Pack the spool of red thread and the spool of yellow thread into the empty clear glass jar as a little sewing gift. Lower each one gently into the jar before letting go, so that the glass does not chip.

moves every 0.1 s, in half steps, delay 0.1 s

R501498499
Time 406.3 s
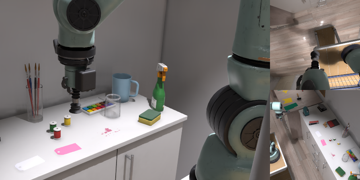C520 R474567396500600500572500569040e552464399

R498502513500496500500
R491510534500490500500
R483518560500486500500
R475524581500484500500
R472528595500482500500
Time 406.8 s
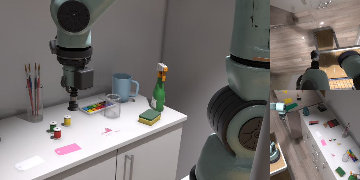C520 R471570406500600500566500575040e548464399

R472530598501482501500
R472530598501482501500
R470530600501480501500
R470530600501480501500
R472530598500480500500
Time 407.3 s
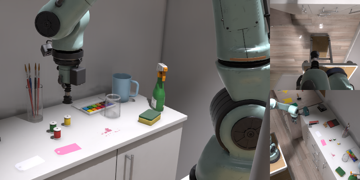C520 R463579434500600500551500586040e530468404

R472530598501478499500
R470530600503478500500
R469528598501478501500
R471528597501478501500
R472530598501478501500
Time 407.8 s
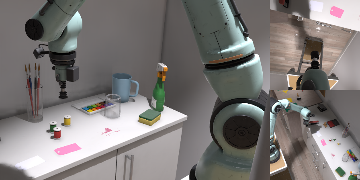C520 R454588462500600500532500595040e512476417

R472530598500478500500
R472530598500478500500
R471530597501478501500
R471532597501480501500
R472536595501480501500
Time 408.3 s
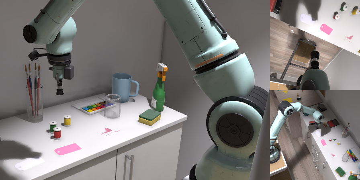C520 R447596487500600500514500599040e500488436

R475544593501480501500
R475550590501480501500
R474556586501480501500
R475564579501480501500
R480574569500482500500
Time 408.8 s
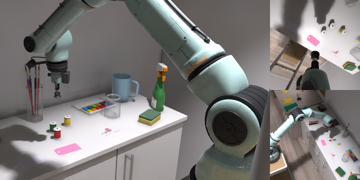C520 R438611515500600500492500600040e492508455

R484582553500484500500
R489576535501484501500
R495562518501484501500
R498544507501490501500
R500528500501496501500
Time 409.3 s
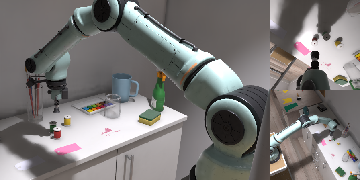C520 R435631526500600500477501597040e488529468

R500516500
R501512499
R501506499
hold
hold
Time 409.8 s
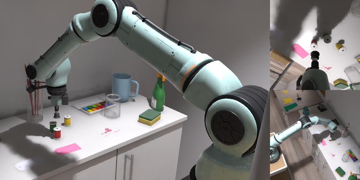C520 R435636527500600500476500597040e487532469

hold
hold
R502494496
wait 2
R501500499500500500460
R502514496
R503530494
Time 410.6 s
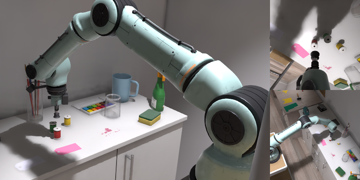C520 R435635526500600500476500597040e487532468

R503536494
R502534496
R500528497
R500520497
R501516499
